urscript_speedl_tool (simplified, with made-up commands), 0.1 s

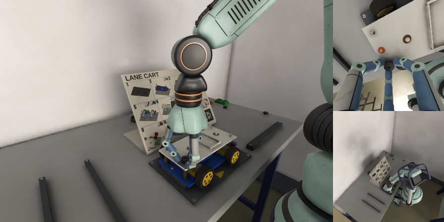R 48 268 349, 0 100 0, 97 0 -24, 24, tips 0 -19 146, 18 11 147, -18 10 147. Base. Camera 360, 0 37 93, 100 0 0

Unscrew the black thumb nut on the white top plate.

speedl(in_tool([0.000, -0.001, 0.005, 0.00, 0.00, 2.19]), a=5)
rq_move(201)
set_thumb([0.000, 0.000, 0.000])
set_index([0.000, 0.000, 0.000])
set_middle([0.000, 0.000, 0.000])
set_base([0.000, 0.000, 0.00])
